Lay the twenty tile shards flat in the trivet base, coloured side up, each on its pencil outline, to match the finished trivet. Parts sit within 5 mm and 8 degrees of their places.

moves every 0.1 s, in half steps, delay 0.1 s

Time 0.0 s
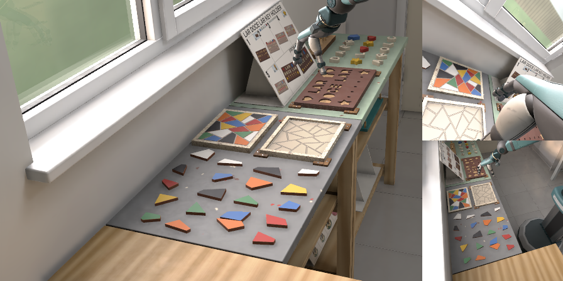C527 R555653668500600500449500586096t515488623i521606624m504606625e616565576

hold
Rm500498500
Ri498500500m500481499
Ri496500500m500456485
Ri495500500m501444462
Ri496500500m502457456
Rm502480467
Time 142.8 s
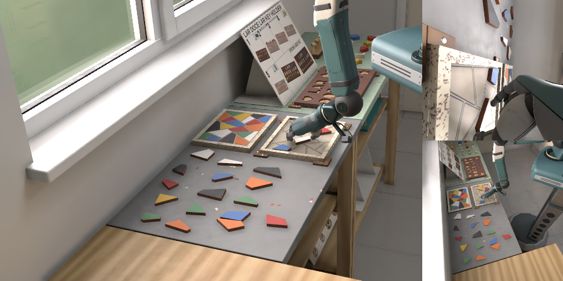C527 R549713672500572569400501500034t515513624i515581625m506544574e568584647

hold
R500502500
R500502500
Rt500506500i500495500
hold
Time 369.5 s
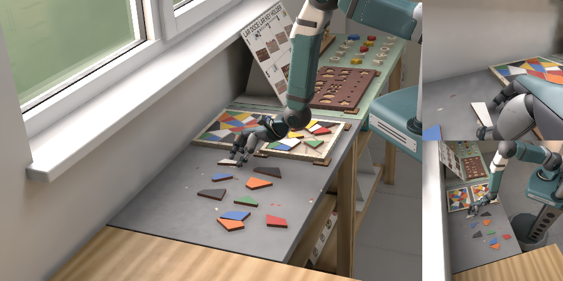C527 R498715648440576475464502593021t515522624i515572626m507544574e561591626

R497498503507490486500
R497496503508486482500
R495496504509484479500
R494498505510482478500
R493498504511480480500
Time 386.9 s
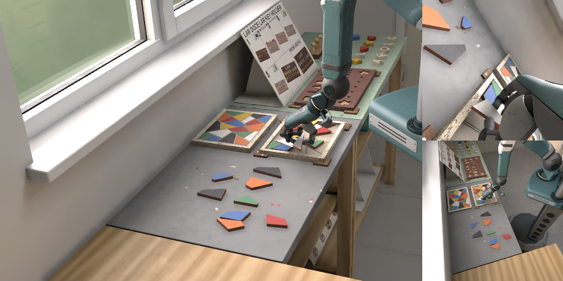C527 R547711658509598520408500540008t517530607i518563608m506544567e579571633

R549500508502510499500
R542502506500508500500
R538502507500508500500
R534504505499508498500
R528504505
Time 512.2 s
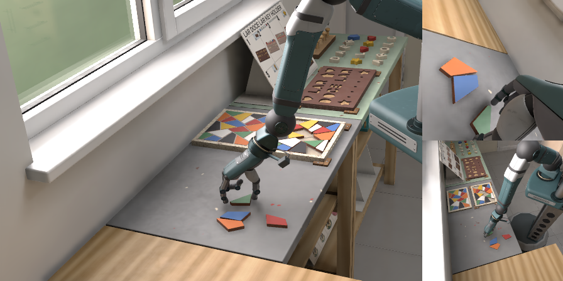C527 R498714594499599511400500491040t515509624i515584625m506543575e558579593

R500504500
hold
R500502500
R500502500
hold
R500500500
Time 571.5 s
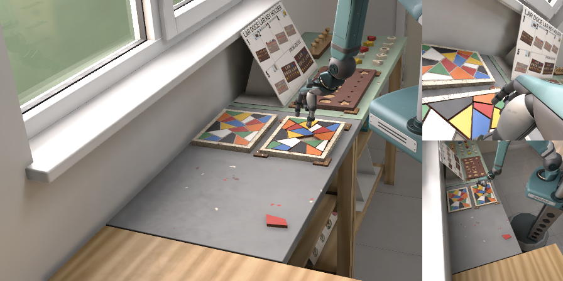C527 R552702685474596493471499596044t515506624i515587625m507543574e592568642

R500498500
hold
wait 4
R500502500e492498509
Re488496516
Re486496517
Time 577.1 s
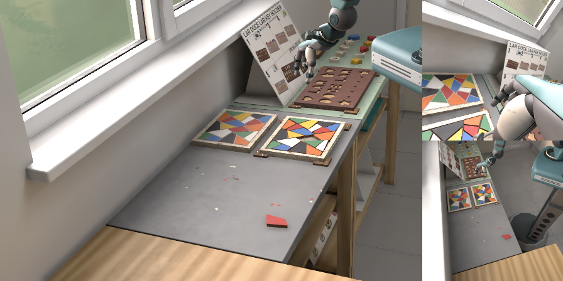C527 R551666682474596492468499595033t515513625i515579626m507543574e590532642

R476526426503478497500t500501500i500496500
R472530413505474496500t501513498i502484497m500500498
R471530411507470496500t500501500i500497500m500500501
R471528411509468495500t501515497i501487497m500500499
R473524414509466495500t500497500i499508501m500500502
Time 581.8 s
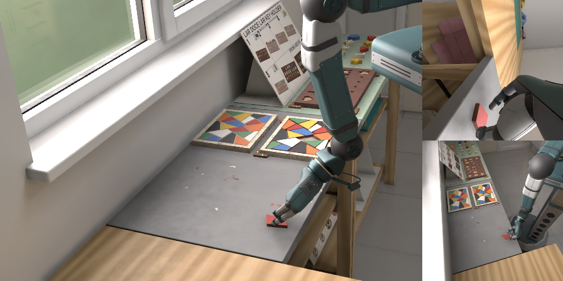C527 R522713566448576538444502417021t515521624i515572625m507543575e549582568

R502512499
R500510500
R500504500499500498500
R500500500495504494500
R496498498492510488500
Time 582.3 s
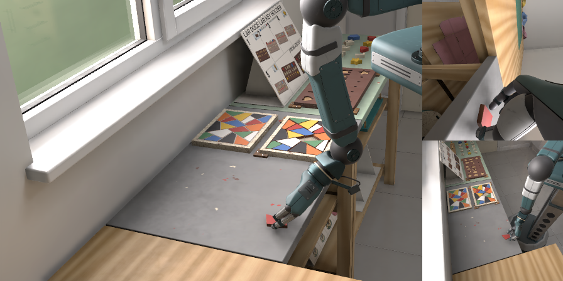C527 R522715565449577537443502418021t515521624i515572625m507543575e549584568

R492498499490514485500
R492496499487518485500
R492496499486520483500
R492496499483522483500
R490498501483524483500
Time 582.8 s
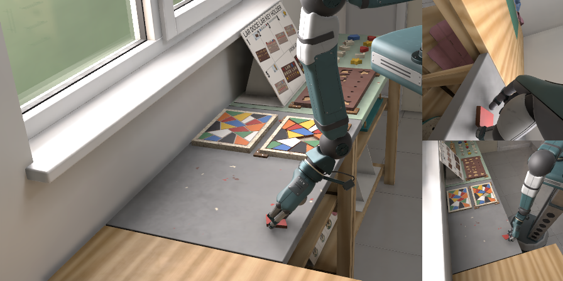C527 R521715565466588534431502427022t515521624i515572625m507543575e549579569

R490498501484524485500
R490498501484524488500
R490500501484524488500
R490500501482524489500
R490498504484526490500
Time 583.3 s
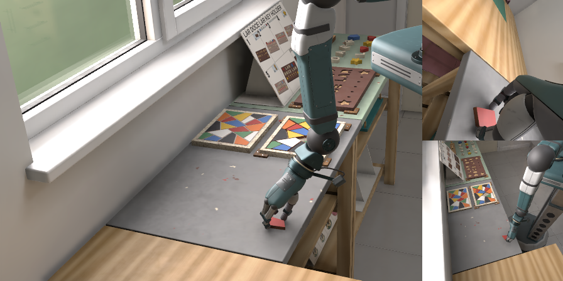C527 R519715565485596525417501445022t515521624i515572625m507543575e549575571

R491498505484526490500
R491500505483526493500
R491500505482526494500
R493500504482526494500
R493500504483526496500
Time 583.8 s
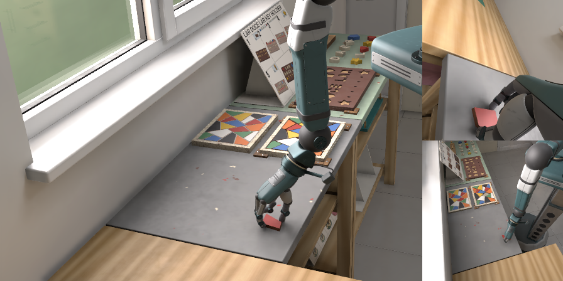C527 R517715566497599511406500467022t515521624i515572625m507543575e548574574

R492500507483526496500
R494500508482528497500
R494500508482528497500
R495500507482526497500
R494500505483526499500
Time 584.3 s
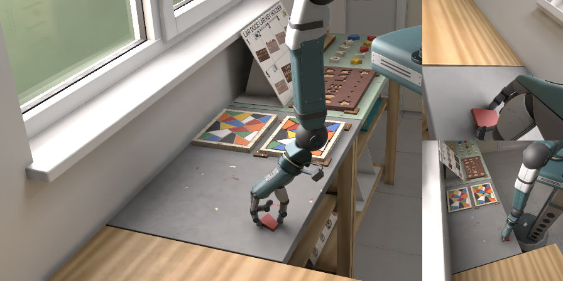C527 R515715566501600494400500492022t515521624i515572625m507543575e548575576

R494500508483526499500
R495500510482526500500
R495500510483526502500
R497500508481526503500
R499500508481526503500
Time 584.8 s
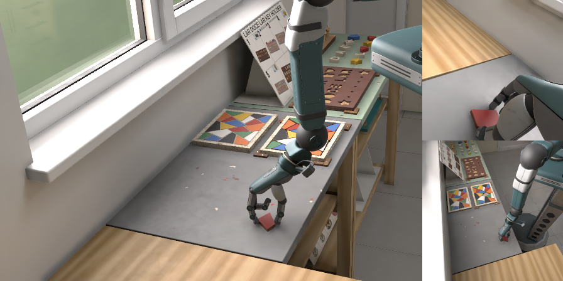C527 R513715568497597477401501517022t515521624i515572625m507543575e547576578

R501500510480526504500
R501500510481524506500
R501500510480524507500
R502502509481524509500
R502502509479522510500
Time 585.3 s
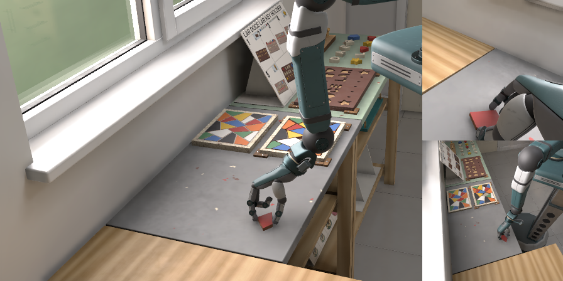C527 R513715569485591461408502540022t515521624i515572625m507543575e547579581

R502502509479520510500
R504502507482518510500
R504502505487514506500
R503502503491508505500
R504500502
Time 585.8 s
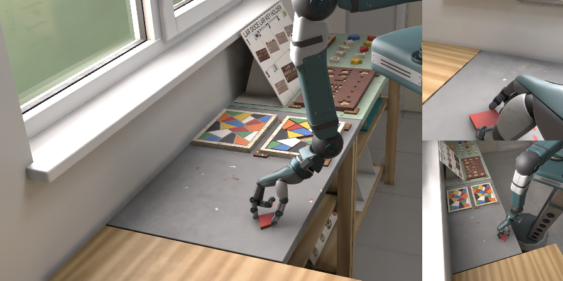C527 R513715570471583451416502554022t515521624i515572625m507543575e546585582

hold
R500500500i500499500
hold
hold
R500494500t500501500
R500488500
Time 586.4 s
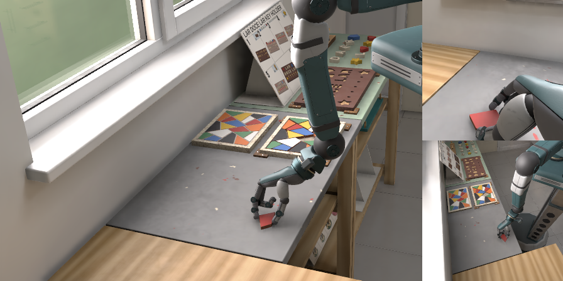C527 R514715571470582451416502554022t515521624i515572625m507543575e546586582

R500484500
R501484502
R501488502
R500496500
hold
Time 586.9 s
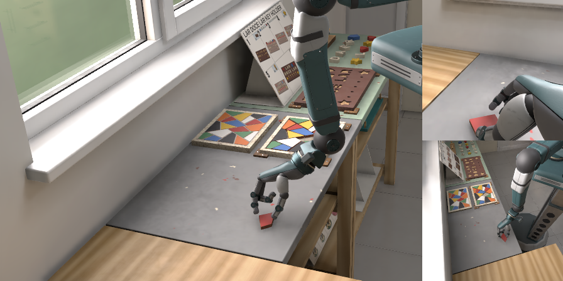C527 R514711571470582451416502554021t515522624i515572625m507543575e546582582

hold
Ri500501500
Rt500496501i500505501
Rt499486502i499516502
Rt500475501i500524501
Rt500472498i500525498
Rt501479496i501519496
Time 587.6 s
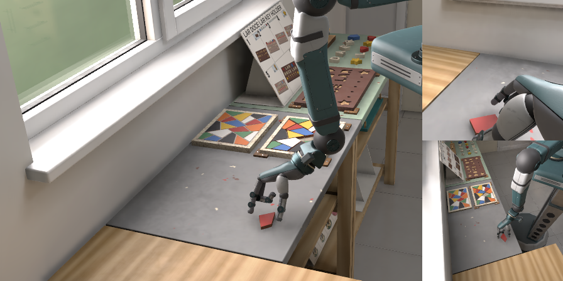C527 R514711571470582451416502554049t515504627i515592627m507543575e546582582

hold
hold
hold
hold
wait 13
R500500500506496498500t500506502i500497501
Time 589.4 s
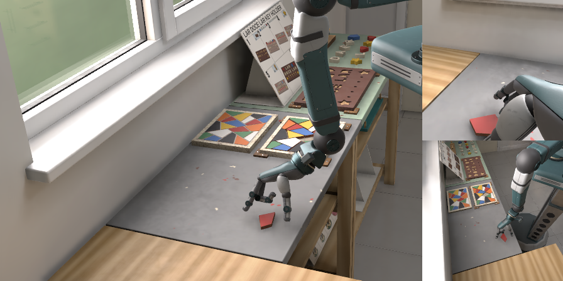C527 R514711571470582451416502554069t516488623i515602625m507543575e546582582

R499500498510490494500t500517500i500488500
R497500497516484491500t500518497
R496502498521480490500t500514494i500491497
R497504497523476490500t500511488i500490486
R497506497523474490500t500511486i500488483
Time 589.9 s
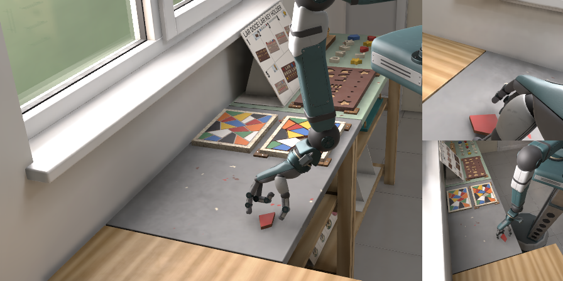C527 R513712571480589458411501545045t516506621i515590625m507543575e547579582

R496508495523474493500i501490485
R499510496523472493500t500505493i500498493
R499510496522472494500i500498498
R497510497520474496500t500502499i500498500
R500510497516478497500t500501500
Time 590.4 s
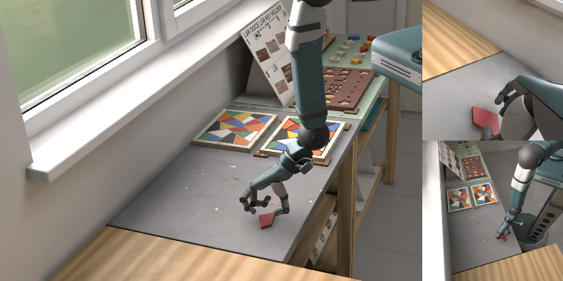C527 R513715570495597476402500521028t516517606i516577607m507543575e547577581

R502506499511484498500
R500502500506492500500
hold
hold
R500502500
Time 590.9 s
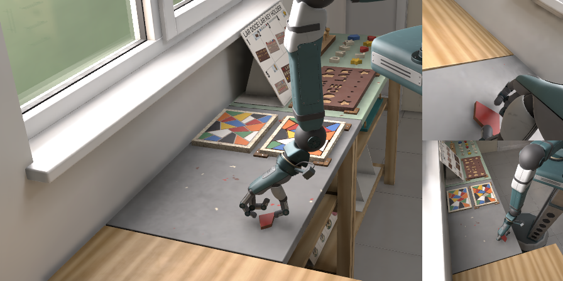C527 R513716570498599485400500509025t516518606i516575608m507543575e547577580

R503504500
R503508500
R502508499
R500508500
R500508500
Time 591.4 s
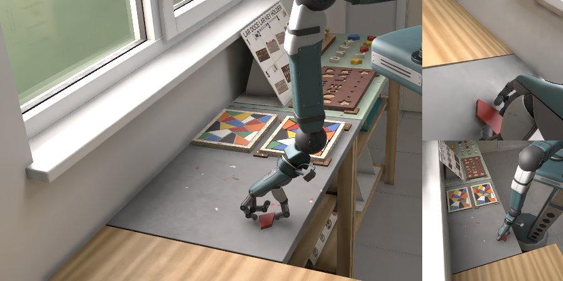C527 R514718570499599484400500509025t516518606i516575608m507543575e547579580

R500506500
R500506500
hold
R501502502
R500502500
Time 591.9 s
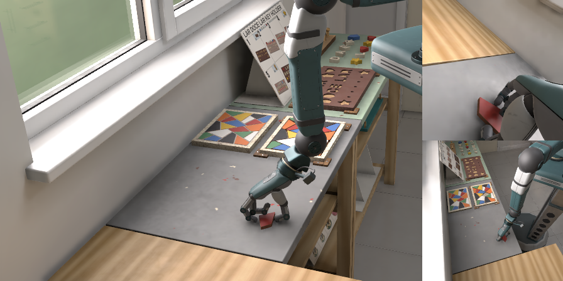C527 R513720570498599484400500509025t516518606i516575608m507543575e547580580

R500502500
R500500500
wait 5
Rt500502500i500498500
Rt501505500i501495500
hold
Ri501495500
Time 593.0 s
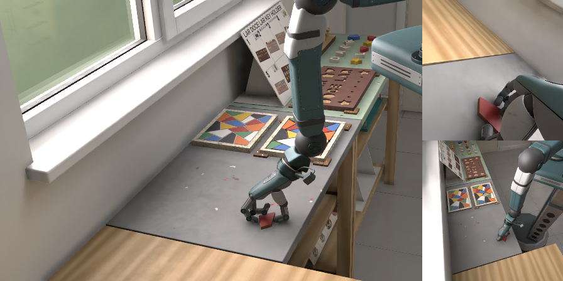C527 R513720570499599484400500509021t516521606i517572608m507543575e547581580

Ri500495500
Ri500495500
Rt499498500i500499500m500500499
Rt499500500i500499499m500500497
hold
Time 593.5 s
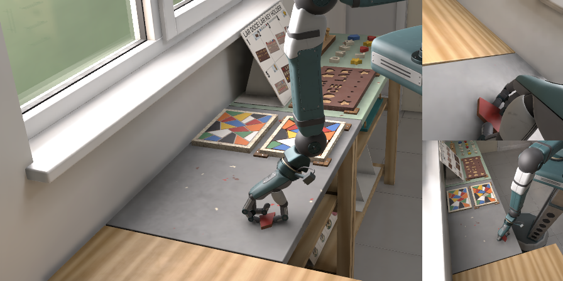C527 R513720570498599484400500509019t517522607i517568608m507543574e547581580

Rt501504499i501496499m500500497
Rm500500497
Rm500500497
Rt500502499m500500497
Rm500500497
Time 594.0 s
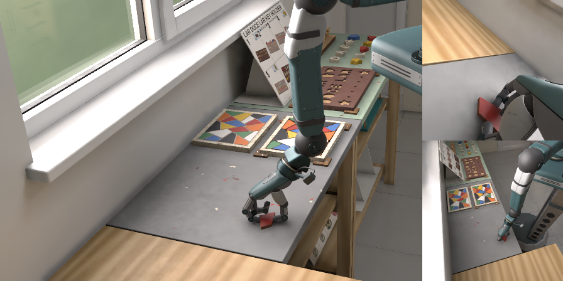C527 R513720570498599484400500509017t517523606i518568608m507543569e547581580

Rm500501498
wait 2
R500500500496506501500
R501500502493512501500
R501500502489516502500
R501500502484520503500
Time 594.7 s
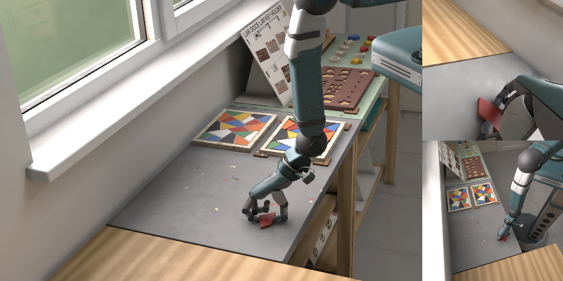C527 R513720570497598482401500513017t517523606i518568608m507544567e547581580

R503500500481522503500
R503500500480522504500
R501500502480522507500
R500500500480522507500
R500500500480520507500
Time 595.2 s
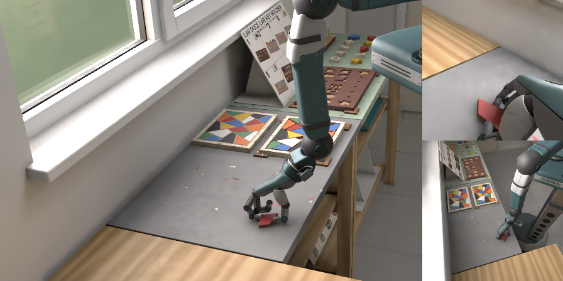C527 R513720570488593467406500533017t517524606i518568608m507544567e546584581

R500502500481518509500
R501502502485514507500
R501500502490510506500
R502500499493506504500
hold
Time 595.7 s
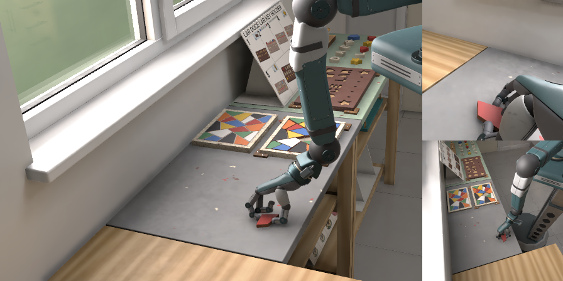C527 R513719569476586456412500547017t517524606i518568608m507544567e546588581

R500500500
hold
Ri500497499
Rt500501500i500499500
Rt500499500i500501500
Rt500496500i500503500
Ri500503500
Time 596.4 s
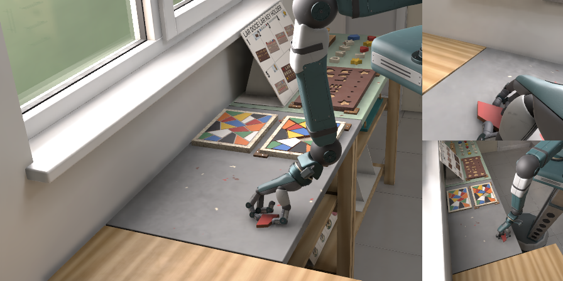C527 R513720569475586455412500548018t517523607i517569608m507544567e546588581

hold
Rt499500500i500502500
Rt500501500
Rt500505500i500495500m500499508
Rt500505500
Rt500505500
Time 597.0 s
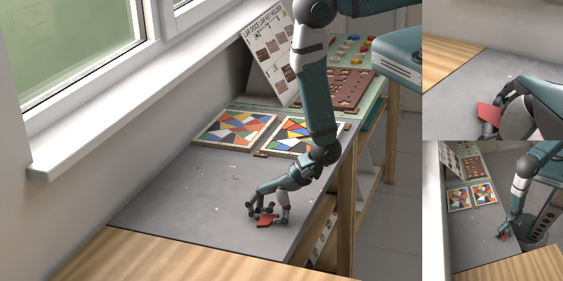C527 R513720569475586455412500548019t517522606i517570608m507543571e546589581

Rt500499500i500499499
Rt500501499i500497498m500501499
Rm500500497
R500502500t500503499
Ri501497499m500500497
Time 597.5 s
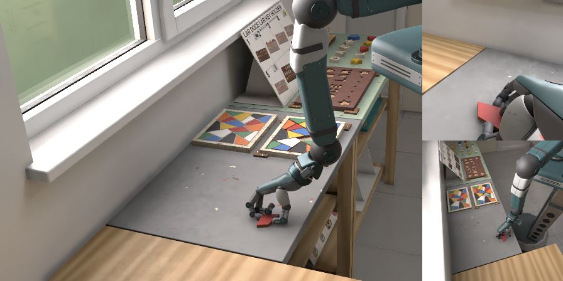C527 R513720569475586455412500548017t517523606i517568608m507543572e546588581

Rm500500497
R500500500m500500497
Rm500500497
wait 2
R500498500
R500494500
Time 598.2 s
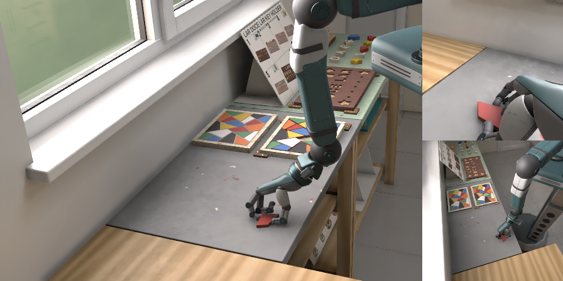C527 R513720569475586455412500548016t517524606i518568608m507543567e546589581

R500490500
R501486502
R501490502
hold
hold
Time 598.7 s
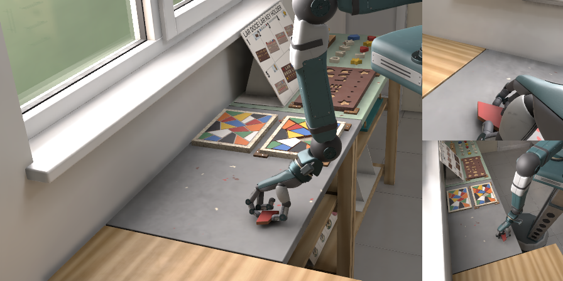C527 R513717569475586455412500548016t517524606i518568608m507543567e546586581

R500492500
R501486502500500500500
R505482509500502500500
R509484516500504500500
R508486525500506500500
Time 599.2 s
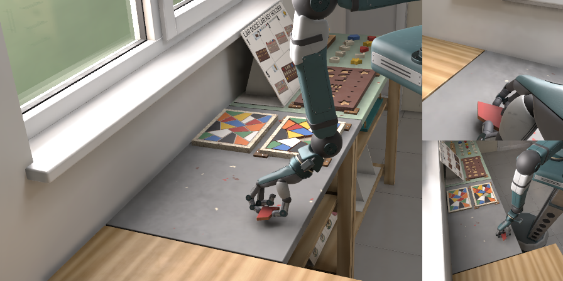C527 R514714571475586455413500549016t517524606i518568608m507543567e546584582

R512490532500508500500
R516492539500510500500
R517494544500510500500
R519496550500512500500
R523496554498514501500
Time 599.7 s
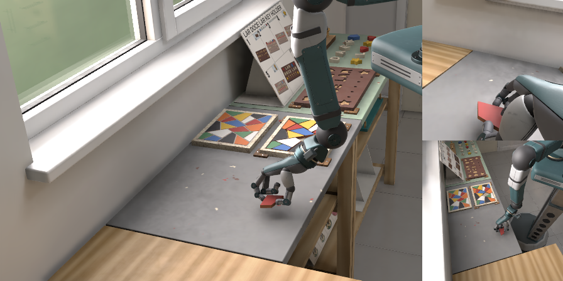C527 R517712581471586457417500556016t517524606i518568608m507543567e546581588

R524498558498516501500
R524498561500516500500
R525498563500516500500
R525498563500518503500
R525500563500518503500
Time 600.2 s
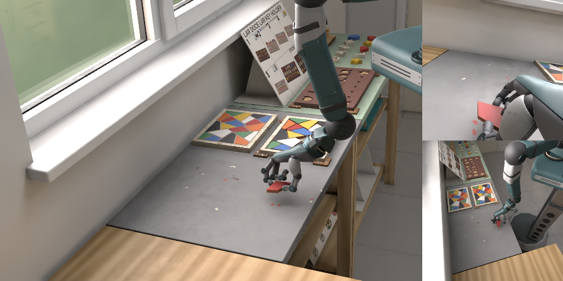C527 R524711596464585462427500568016t517524606i518568608m507543567e547582600

R524500564500518500500
R525500566500518500500
R527498564500518500500
R527498564500520500500
R525498563501520502500
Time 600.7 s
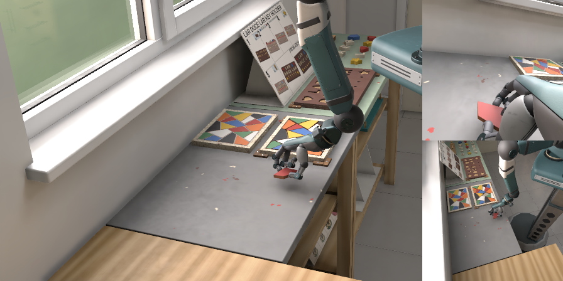C527 R530711614457585468440500580016t517524606i518568608m507543567e550583615

R525500563501518502500
R525502563500520500500
R527502564500520500500
R527500564501520502500
R525498563501518502500
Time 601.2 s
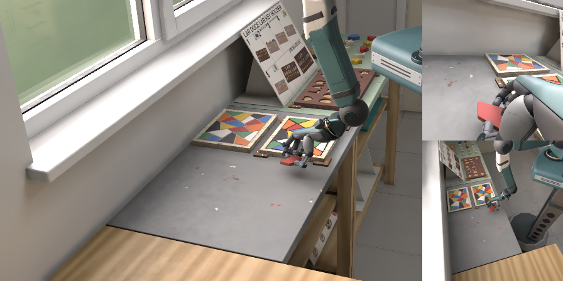C527 R537711631452584477455499589016t517524606i518568608m507543567e555584629

R525500563500518500500
R525500563500518500500
R525498563500518500500
R525498563500518500500
R525500563501518502500
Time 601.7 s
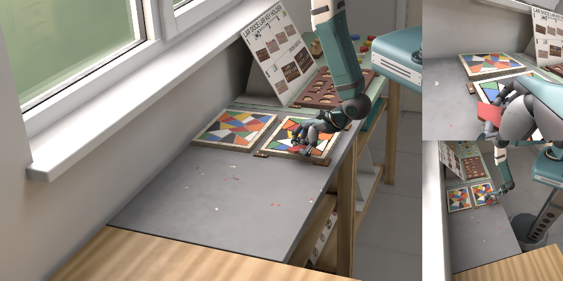C527 R543711647448584485471499596016t517524606i518568608m507543567e563584641

R525502560501516502500
R524502556500516500500
R522500553500514500500
R521500548500512500500
R520502544500510500500
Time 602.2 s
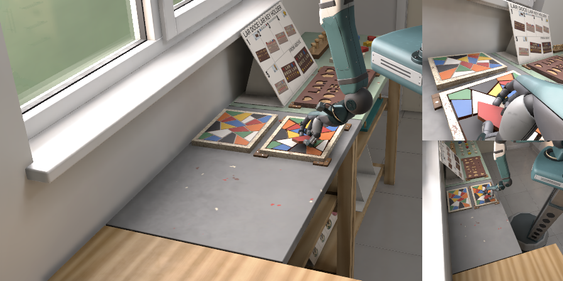C527 R549711662446584493485499599016t517524606i518568608m507543567e571583650

R516502539501510502500
R513502534501508502500
R512502529502506499500
R510504521502504499500
R506504513500504500500
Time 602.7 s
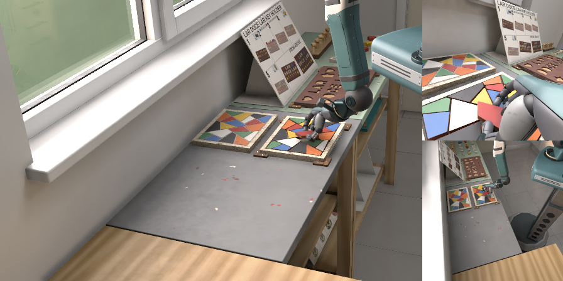C527 R552712672445583498493498600016t517524606i518568608m507543567e577584655

R504504507
hold
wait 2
R500502500
R501506502
R501508502
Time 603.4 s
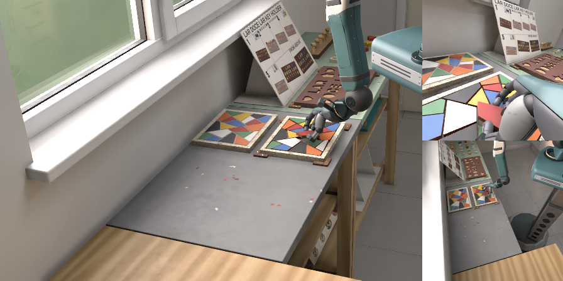C527 R553713673445583498494498600016t517524606i518568608m507543567e578584656

R500506500
R500504500
hold
hold
hold
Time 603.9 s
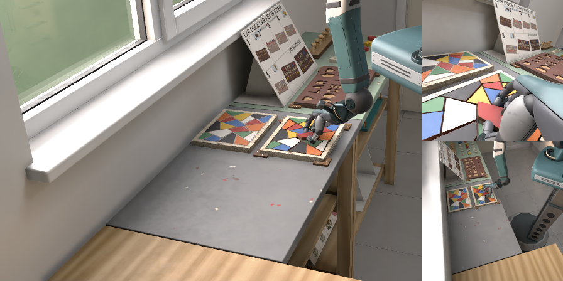C527 R553714673445583498494498600016t517524606i518568608m507543567e578586656

R502498499t500507498i501492498m500501500
Rt500508497i501491497
Rt500503499i500497499m499500500
Rt500499500i500501500m500499500
Rt500496501i500504500
Rt500495501i500504499
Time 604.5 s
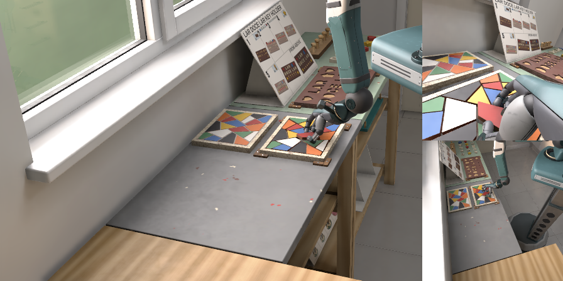C527 R553714673445583498494498600017t517524606i517569608m506543567e578586656

hold
Rt500499500i500502500m500500503
Ri499501500m500500505
Rt499500499m500500505
Rm500500504
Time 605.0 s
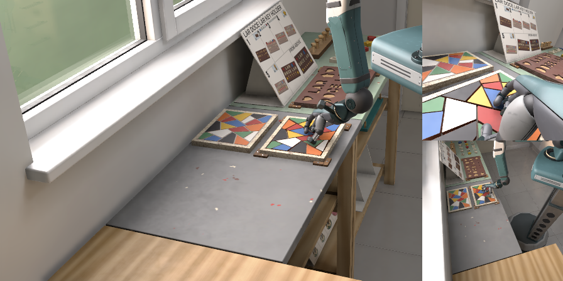C527 R553714673445583498494498600023t517520607i517573608m507543570e578586656

hold
R500494500m500501502
R500486500
R500476500
R500470500
R500470500
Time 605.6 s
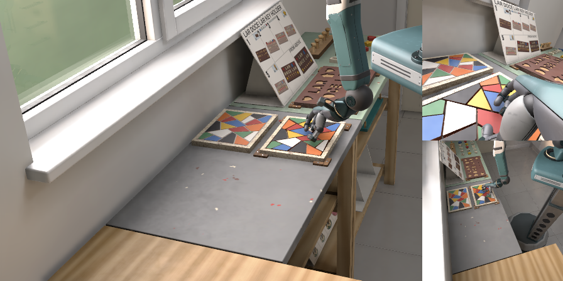C527 R553711673445583498494498600023t516520606i516573608m507544574e578583656

R500474500
R500482500
R500492500
R500498500
hold
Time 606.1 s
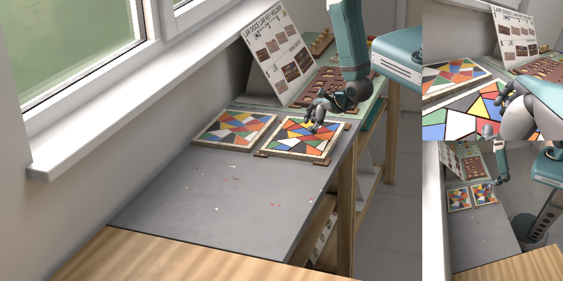C527 R553705673445583498494498600023t516520606i516573608m507544574e578577656

hold
R502488499
R502476499499500498500
R504464499499498496500
R508456501499496490500t499495502i499507502
R513450502496492483500t499490511i498515515
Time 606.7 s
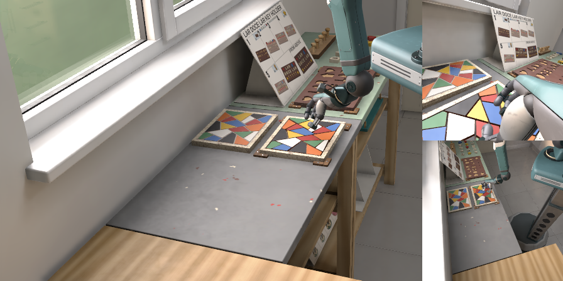C527 R554701673446584498494499600023t516520606i516573608m507544574e579572656

R517448501495488476500t500485517i499517518
R521448500493486474500t500487515i500512513
R526452499492484472500t502492508
R531452499492486472500t500498502
R537450500490488477500t499499500
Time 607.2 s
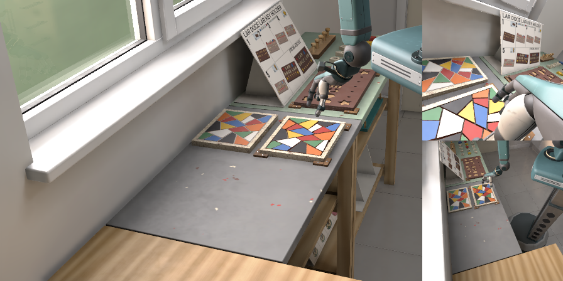C527 R560688673466593489483506598050t516503624i515592625m507544574e585550652

R537456500491492481500
R535464501495496488500t499498500
R530474501498500494500
R521482500497504497500
R511492501
